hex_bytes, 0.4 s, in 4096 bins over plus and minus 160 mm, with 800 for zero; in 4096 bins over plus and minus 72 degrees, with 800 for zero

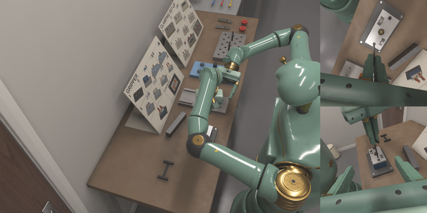R 203 1042 952, -46 37 -81, -87 -1 49, 90. L 136 1049 855, -1 100 -1, -100 -1 6, 4. Base. Camera 1219, -5 76 65, 100 7 0

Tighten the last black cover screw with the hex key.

8008008008008008002DB80180B886800800800FFF800800800
